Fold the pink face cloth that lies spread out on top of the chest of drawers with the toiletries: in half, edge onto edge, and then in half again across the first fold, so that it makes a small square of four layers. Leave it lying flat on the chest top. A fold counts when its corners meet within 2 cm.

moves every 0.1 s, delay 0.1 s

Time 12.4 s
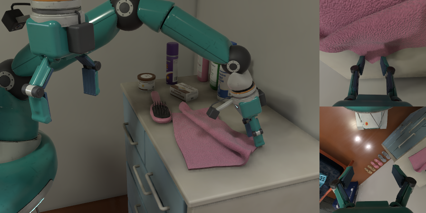C525 R467552360500600500546500589096e397496343 L567611439534594505487500599042e482530451

L500500500500500500490
L500500500500500500490
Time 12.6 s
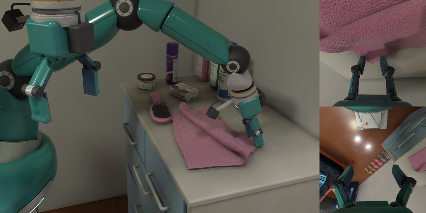C525 R467551360500600500546500589096e397496343 L567611439534594505487500599036e482530451

L500500500500500500490
L500500500500500500490
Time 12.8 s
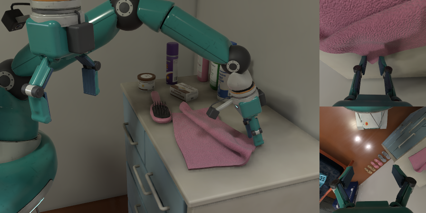C525 R467551360500600500546500589096e397496343 L567611439534594505487500599032e482530451

L500500500500500501490
L499500500500500501490
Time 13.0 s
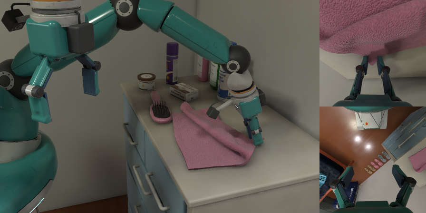C525 R467551360500600500546500589096e397496343 L567611439534594505487500599022e482530451

L499500500500500500490
L499500500500500500492
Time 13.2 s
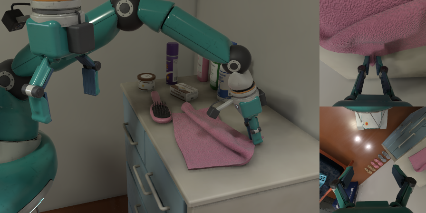C525 R467552360500600500546500589096e397496343 L567611439534594505487500599012e482531451

L500500500500500500494
hold
